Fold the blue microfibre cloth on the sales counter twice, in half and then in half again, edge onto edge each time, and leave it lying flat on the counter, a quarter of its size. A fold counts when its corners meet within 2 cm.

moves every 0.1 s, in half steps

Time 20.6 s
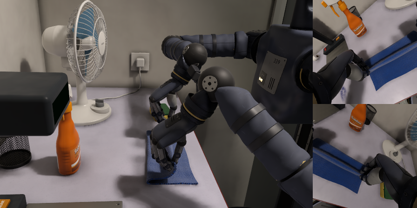C523 R516598437513599491401513498000t515534625i522549625m504548626r487547621l472549609e524555522 L518598387513599509599487502000t516465625i521448626m504450625r487453622l472451609e588586336

R502502501 L502502501501500498500
hold
hold
R515516500 L513518500
R529534501 L528534498
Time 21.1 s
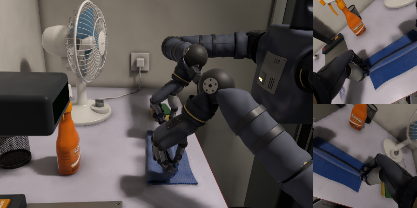C523 R516599437514599491401514498000t515534625i522549625m504548626r487547621l472549609e524556522 L518598387513599509599486502000t516465625i521448626m504450625r487453622l472451609e589586335

R531534501 L528532498
R523526501 L521524498
R510514501 L510514501
hold
L500500500
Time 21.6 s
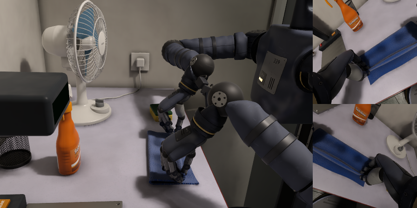C523 R522605437514599491401514498000t515534625i522549625m504548626r487547621l472549609e525560522 L523605387514599509599486502000t516465625i521448626m504450625r487453622l472451609e596587333

hold
Rm500494496
Rt501517495i499496499m500499498r500504501l499504500 Lt501486495i500507497m500500499r500496500l499496500
Rt500506498i499507501m500508500r500510501l499508500 Lt500496498i500497499m500493500r500489501l499491500
Rt500498499i499512500m500515501r500514500l500513500 Lt499503500i500490500m500489501r500487500l499484501
Rt500496500i499507499m500512500r500511500l500510500 Lt499506500i499489500m500490500r500492499l500489500
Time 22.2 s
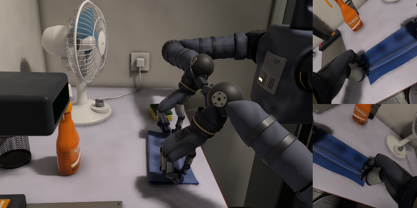C523 R522605437514599492401514498008t515534624i521557626m504559626r487559622l472559609e525560522 L523605387514599509599486502008t516465624i521442626m504441625r487442622l471439610e596587333

Rt500495500i500513499m500507499l500507500 Li500492499r500494499l501494500
Rt500498500i500506499m500501499l501504500 Li500498499r500496500l501498499
Ri500502500 Li500501500
R502496501t500497500i500501500m500503500r500504500l500505500 L500498500t500505500i500496500m500495500r500494500l500494500
R501480503502500501500t500488500i500510500m500512500r500512500l500511500 L501484503t500513500i500487500m500487500r500490500l500488500
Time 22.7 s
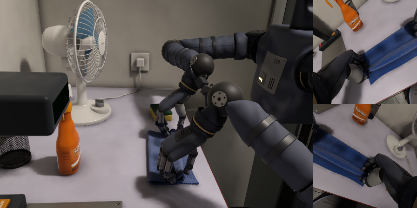C523 R522605438514599492401514498020t515529624i521565625m504565625r487565622l472567609e525559522 L524605387514599509599486502022t515472624i521435625m504434625r487434622l472432609e596587333

R501462504501500503500t500486500i500513500m500514500r500513500l500513500e496466499 L503470505500502500500t500513500i500486500m500486500r500489500l500487500
R496442511501498503500i500510500r500510500l500510500e496440507 L502460513500512500500t500509500i500491500r500490500l500491500
R492430525503496503500e498440520 L501456523499522502500e467488505
R484426539503496503500 L498458533499528502500
R476430549503498503500 L496462539499532502500
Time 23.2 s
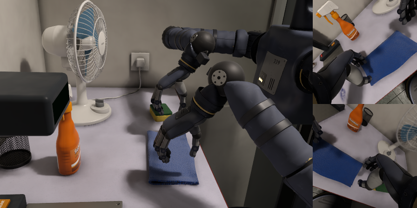C523 R520589443511599494401511496045t515517624i521577625m504577625r487577622l472579609e524547526 L524595391514599507598487488046t515483624i521423625m504422625r487422622l472421609e588584334

R470440558504498501500 L497470545497536501500
R465446560504496501500 L494476546497536501500
R461452565505496504500 L493482548499534502500
R462458568 L495486551499534502500
R466466563503498503500 L494490553499534502500
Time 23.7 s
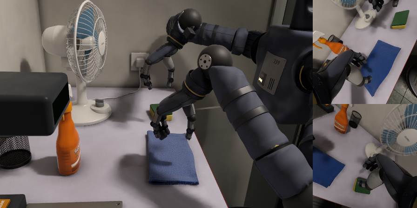C523 R510574462509600498401509494045t515517624i521577625m504577625r487577622l472579609e529539543 L522588406513599500587488453046t515483624i521423625m504422625r487422622l472421609e576584341

R469472553503498503500 L492492552499534502500
R475482540503498503500 L492496552499536502500
R483488528503498503500 L494498553499536502500
R490492520 L494502553499534502500
R499494516 L496502561499534502500
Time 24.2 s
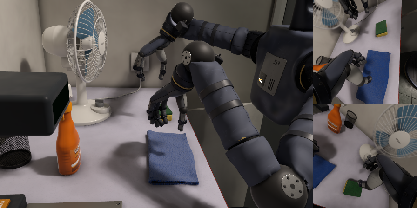C523 R504570468507600501401507492045t515517624i521577625m504577625r487577622l472579609e532538550 L519588419511599495567489427046t515483624i521423625m504422625r487422622l472421609e565585350

R504496516 L495504563497534503500
L498506562497534503500
L498510560499534502500
L499514558499534502500
L499520556497534503500
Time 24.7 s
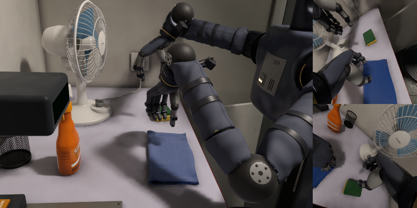C523 R504570468507600501401507492045t515517624i521577625m504577625r487577622l472579609e532538551 L517592433507599491539489409046t515483624i521423625m504422625r487422622l472421609e556586360

L499526552497534503500
L500528542499536504500
L503528532499534504500
L504524522497528501500
L504516516497522501500
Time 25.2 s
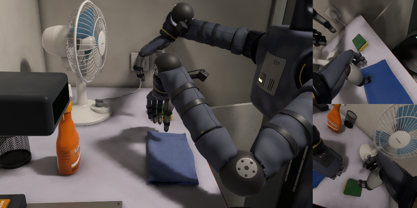C523 R504570468507600501401507492045t515517624i521577625m504577625r487577622l472579609e532538551 L516600439502599489512488401046t515483624i521423625m504422625r487422622l472421609e554588367

L505506510499512502500
hold
hold
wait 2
L505496512
L506496514
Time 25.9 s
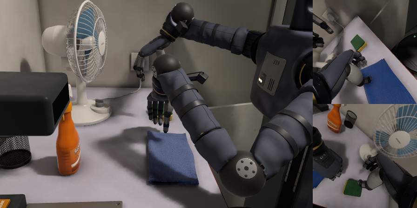C523 R504570468507600501401507492045t515517624i521577625m504577625r487577622l472579609e532538551 L516601440501599489507489401046t515483624i521423625m504422625r487422622l472421609e554589367

L508494515
L508492515
hold
hold
L509512511
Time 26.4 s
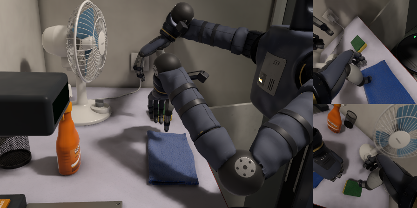C523 R504570468507600501401507492045t515517624i521577625m504577625r487577622l472579609e532538551 L517601441501599489507489401046t515483624i521423625m504422625r487422622l472421609e553589367

L514526510
L512528510
L508526509
L505520510
L505514510
